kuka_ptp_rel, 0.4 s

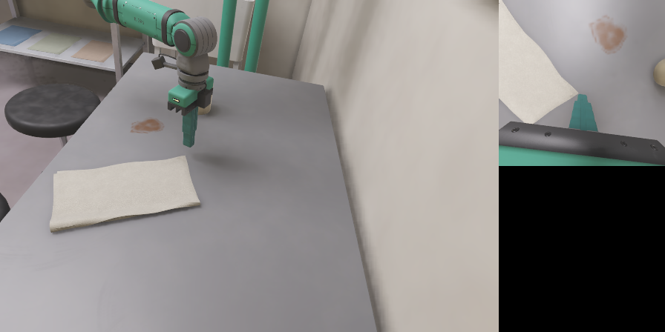R joints 74 66 -107 129 61 -92 168, 443 -61 47, 0 0 -100, -94 34 0, 0. Camera 1142 64 583, -77 5 -64, -7 98 16

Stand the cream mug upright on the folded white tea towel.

PTP_REL {A1 0.34, A2 -0.01, A3 -0.42, A4 1.56, A5 -0.21, A6 -0.48, A7 1.13}
